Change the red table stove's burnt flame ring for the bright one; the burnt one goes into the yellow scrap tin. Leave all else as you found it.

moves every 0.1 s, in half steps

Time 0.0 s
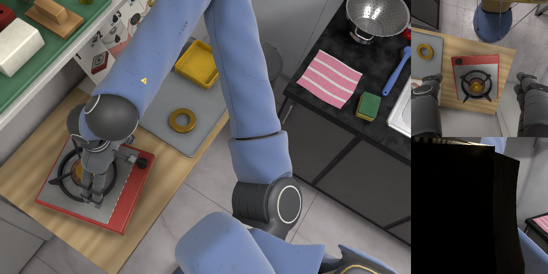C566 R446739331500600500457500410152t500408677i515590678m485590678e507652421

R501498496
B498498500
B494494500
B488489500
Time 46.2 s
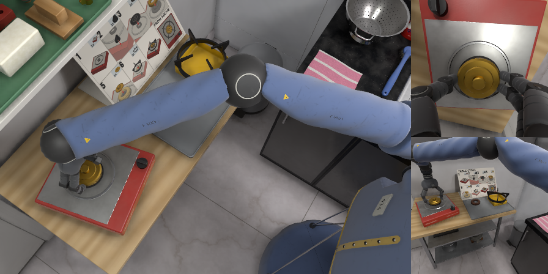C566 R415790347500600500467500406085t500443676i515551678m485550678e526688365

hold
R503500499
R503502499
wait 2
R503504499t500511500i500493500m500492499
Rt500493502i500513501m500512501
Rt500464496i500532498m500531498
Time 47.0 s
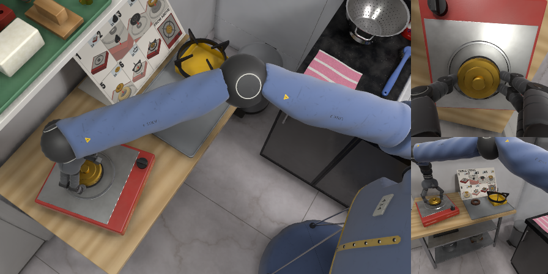C566 R415791347500600500467500406087t500442677i515553678m485552678e526688366

Rt500446486i500561485m500561485
Rt500451481i500553482m500555482
Rt500471484i500532486m500534486
Rt500487491i500515491m500515491
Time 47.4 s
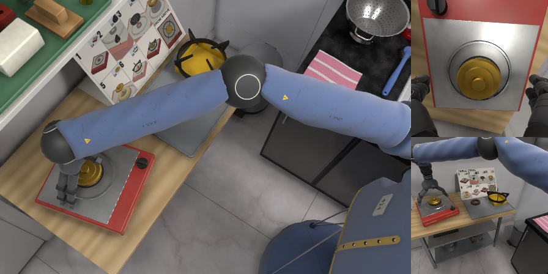C566 R415791347500600500467500406152t500388662i515612664m485612664e526689365

Rm500506496
hold
Rt500498498i500501499
R504494500t500499499
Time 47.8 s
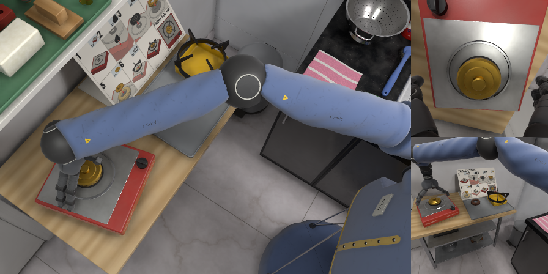C566 R415791347500600500467500406152t500381657i515619660m485618660e526689365

R506486502
R510472508
R518458520
R531452536
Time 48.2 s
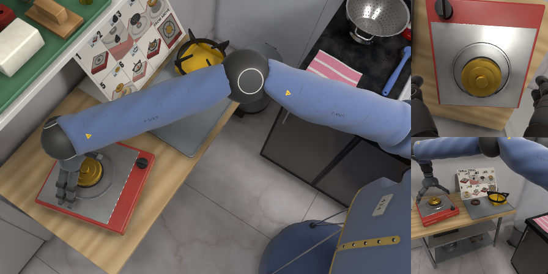C566 R417786349500600500467500406152t500381657i515618660m485618660e527685368

R548456553e529458563
R560466571
R572478585
R575486588
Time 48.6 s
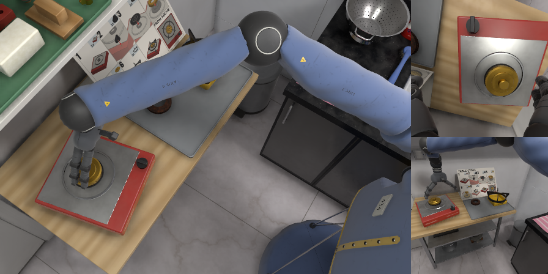C566 R428780363499600501467500406152t500381657i515618660m485618660e536675388

R574490585499500497500e549476597
R571492580
R573494581
R574498584e556490585
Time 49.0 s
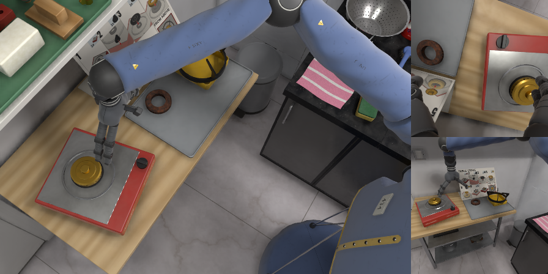C566 R441779379500600500467500406152t500381657i515618660m485618660e549669409

R573496587
R573496587
R573500587e562496572
R571498587
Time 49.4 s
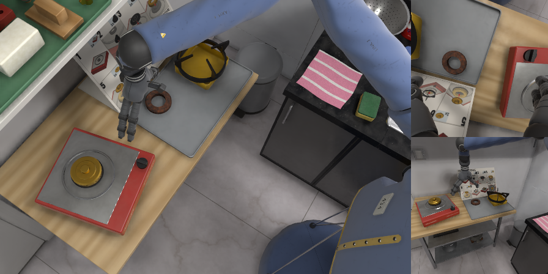C566 R457779398500600500467500406152t500381657i515618660m485618660e563666427

R573494587
R575494588e567496564
R575496588
R575494586
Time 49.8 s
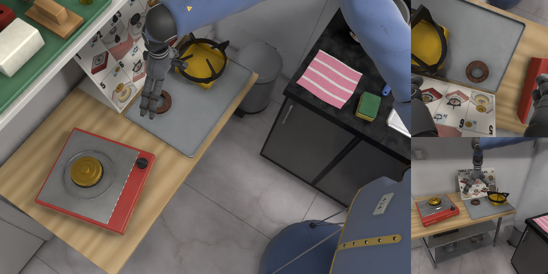C566 R472778417500600500467500406152t500381657i515618660m485618660e579664441

R575496586e570502552
R575498588
R575500588
R574506585e568510546
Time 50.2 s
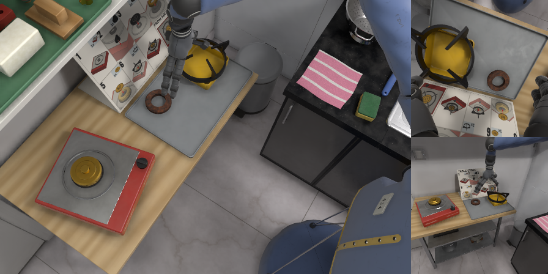C566 R489779438500600500467500406152t500381657i515618660m485618660e595665453

R573512581
R568518572
R557522562e548518530
R542518547
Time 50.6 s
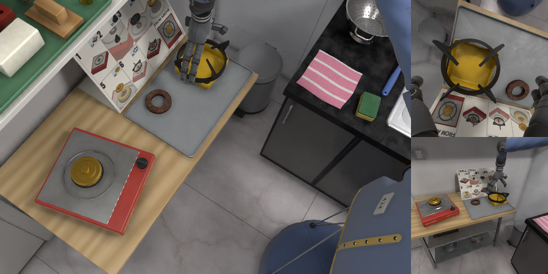C566 R503783454500600500467500406152t500381657i515618660m485618660e609667461

R526512527
R516506515
hold
hold
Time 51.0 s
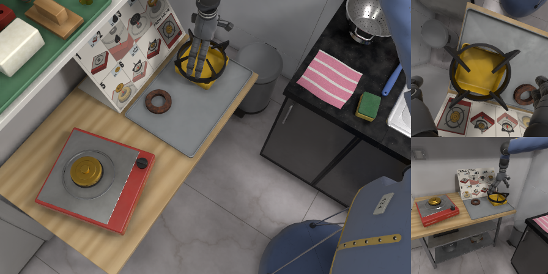C566 R507785458500600500467500406152t500381657i515618660m485618660e613669463

R501496498
hold
hold
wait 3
R498496495
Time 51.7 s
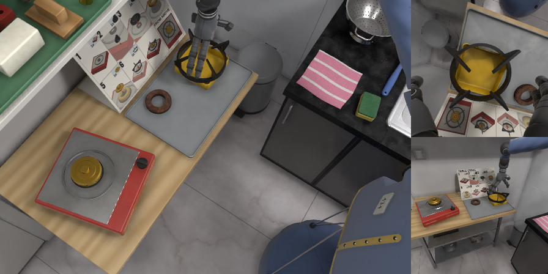C566 R507785459500600500467500406152t500381657i515618660m485618660e612669463

R498494495
hold
hold
hold
R494512498t500507506i500494503m500494503
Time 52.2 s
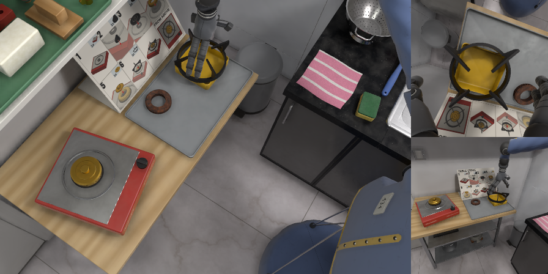C566 R506785458500600500467500406152t500381657i515618660m485618660e612669463

R488530497
R488544497i500494503m500494503
R492548499i500499501m500499501
R496546499t500505503i500496502m500497502
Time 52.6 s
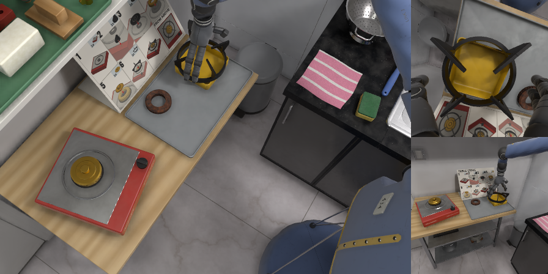C566 R504795458501600500467500406152t500388663i515612663m485612664e608673463

R501544498t500501500i500499501m500499501e493550519
R501538496
R503532497t500498499
R501516496
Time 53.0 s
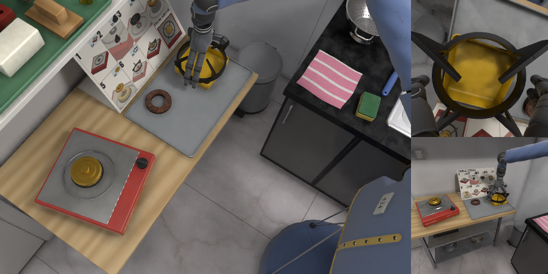C566 R504803458501600500467500406152t500388663i515611664m485611664e607680466

hold
hold
hold
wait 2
Rt500508506i500491507m500490507
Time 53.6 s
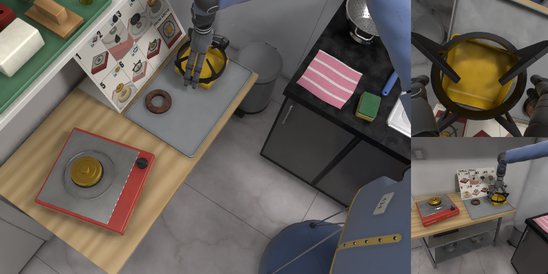C566 R504803458500600500467500406152t500388663i515611664m485611664e607681466

Rt500512509i500487510m500487510
Rt500511508i500487509m500487509
Rt500501500i500497501m500498500
Rt500505502i500496501m500497500
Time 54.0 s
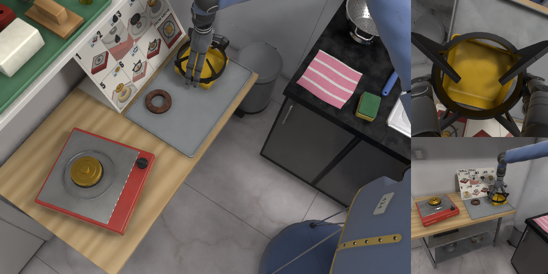C566 R504803458500600500467500406152t500396669i515601672m485600672e607681466

Rt500513506i500491503m500492503
Rt500519508i500486505m500487505
Ri500487505m500488505
Rm500488505
Rt500517507i500488505
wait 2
R501490496
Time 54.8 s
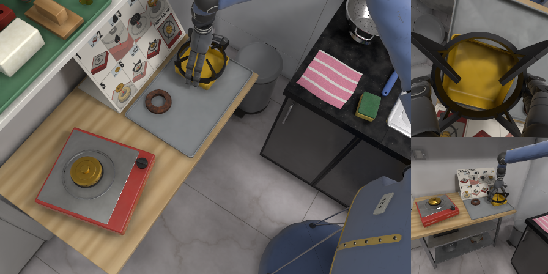C566 R504803458500600500467500406152t500399670i515598672m485598672e607681466

R500482496
R495466491
R488450482
R476442464
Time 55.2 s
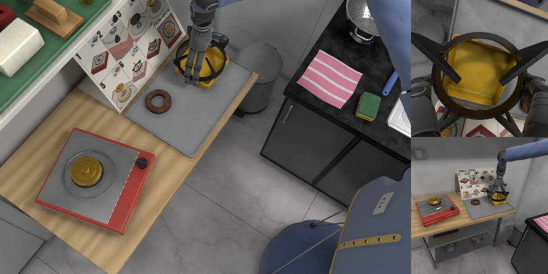C566 R503798457500600500467500406152t500399670i515598672m485598672e607679465

R464442449
R451452433e445480465
R441464422
R433474415e425490455
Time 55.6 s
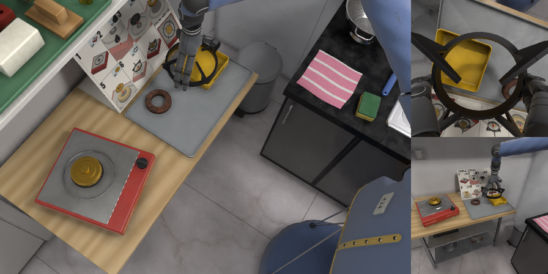C566 R495790446500600500467500406152t500399670i515598672m485598672e598674459

R433480415
R432480410
R435480409e426498449
R433476409
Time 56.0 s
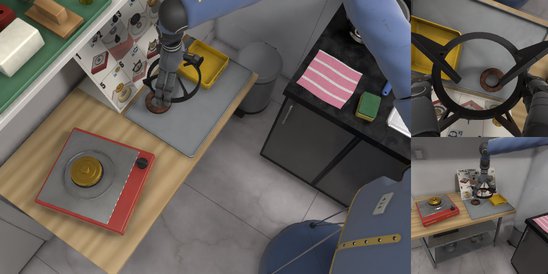C566 R481787429501600500467500406152t500399670i515598672m485598672e583672448

R432476406e426496438
R431478408i500487506
R431478410
R434478413499502502500e431504431
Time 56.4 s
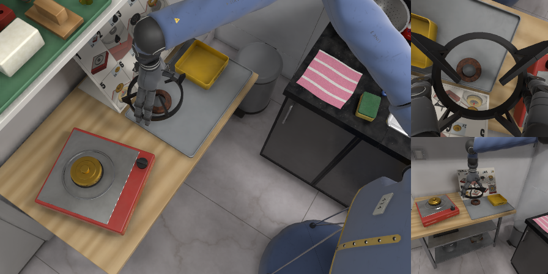C566 R464783408501600500467500406152t500399670i515599672m485598672e567671435

R436478412
R434478413
R430482412e431494408
R431486410500500500500e433486393
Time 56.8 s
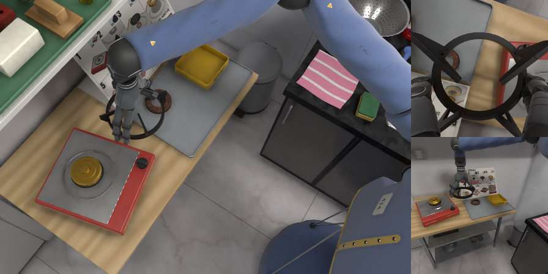C566 R452780392500600500466500406152t500399670i515599673m485598672e554671419

R432484406
R436486408
R436488412e442522403
R435492414
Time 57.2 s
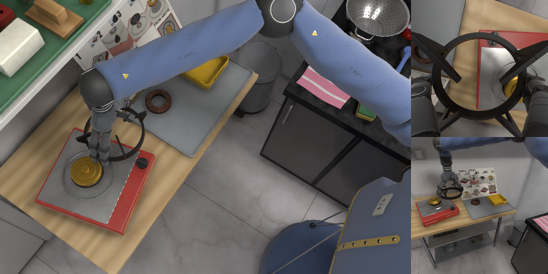C566 R436779372501600500466500406152t500399670i515599673m485598672e542671398

R434492411
R435502414
R439512422e449548385
R451530435
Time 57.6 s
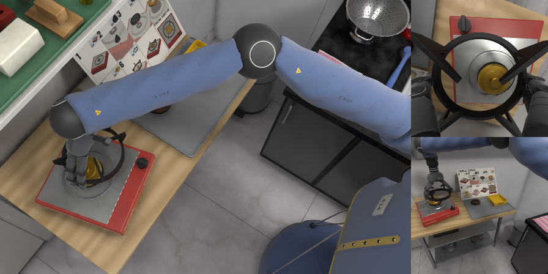C566 R422780354501600499466500406152t500399670i515599673m485598672e531679375

R464540451
R478546470
R490542483
R499528493
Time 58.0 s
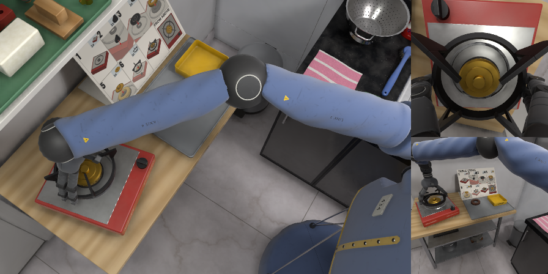C566 R416790347501600500466500406152t500399670i515599673m485598672e526688364

R503514497
R504502500
hold
hold
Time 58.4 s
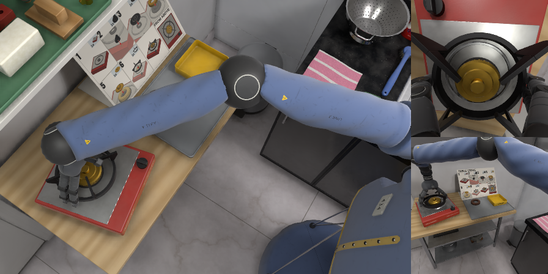C566 R416793346500600500466500406152t500399670i515599673m485598672e525689365

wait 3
R504494501
R506496502
hold
hold
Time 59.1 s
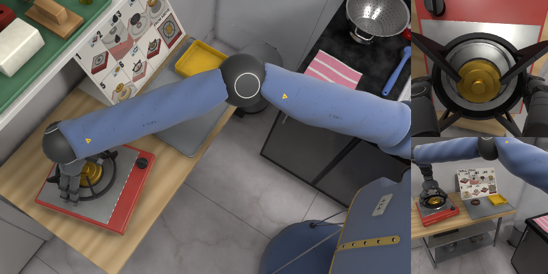C566 R416793347500600500466500406152t500399670i515599673m485598672e526689366

hold
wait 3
R502500501
R502508501
R503514499
